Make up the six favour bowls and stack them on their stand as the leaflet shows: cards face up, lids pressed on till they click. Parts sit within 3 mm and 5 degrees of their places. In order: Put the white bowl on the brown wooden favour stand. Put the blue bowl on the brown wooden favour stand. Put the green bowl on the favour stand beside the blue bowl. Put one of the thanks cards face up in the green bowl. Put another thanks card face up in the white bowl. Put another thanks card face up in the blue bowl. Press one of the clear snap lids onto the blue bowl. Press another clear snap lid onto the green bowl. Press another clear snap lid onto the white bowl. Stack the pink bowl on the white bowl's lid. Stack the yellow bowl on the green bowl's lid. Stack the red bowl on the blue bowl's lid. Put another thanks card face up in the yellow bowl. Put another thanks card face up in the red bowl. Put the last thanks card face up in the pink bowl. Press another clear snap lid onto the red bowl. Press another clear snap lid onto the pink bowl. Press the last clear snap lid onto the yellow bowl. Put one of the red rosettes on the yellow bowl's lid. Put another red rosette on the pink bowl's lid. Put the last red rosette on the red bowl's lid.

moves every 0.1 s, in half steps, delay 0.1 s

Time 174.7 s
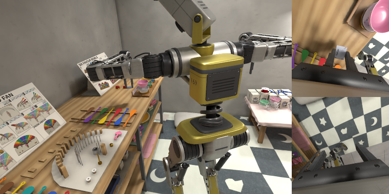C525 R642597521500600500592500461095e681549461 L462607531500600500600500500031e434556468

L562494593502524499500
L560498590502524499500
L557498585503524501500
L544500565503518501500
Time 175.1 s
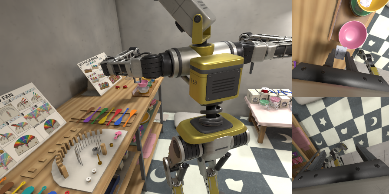C525 R642597521500600500592500461095e681549461 L475606550500600499598500482031e449556486

L529500543503512501500
L512500521
L502500508500502500500
hold
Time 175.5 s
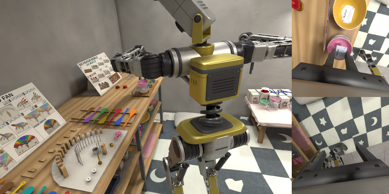C525 R642597521500600500592500461095e681549461 L481606558500600501597500474031e455555491

L499500498
hold
hold
hold
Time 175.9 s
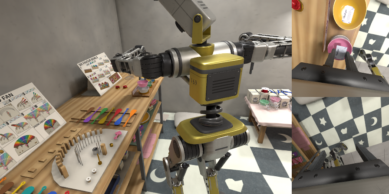C525 R642597521500600500592500461095e681549461 L481606558500600500597500474031e455555491

hold
hold
L498500501
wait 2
L501500502
hold
L500502500
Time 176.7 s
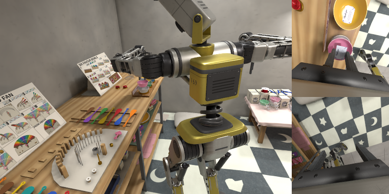C525 R642597521500600500592500461095e681549461 L481606558500600500597500474031e455555491

L500512500
L497526499
L497542499
L500552500
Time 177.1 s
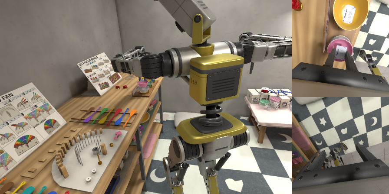C525 R642597521500600500592500461095e681549461 L480610558500600500597500474031e455557490

L500544500
L500528500
L500514500
L500506500500500500515
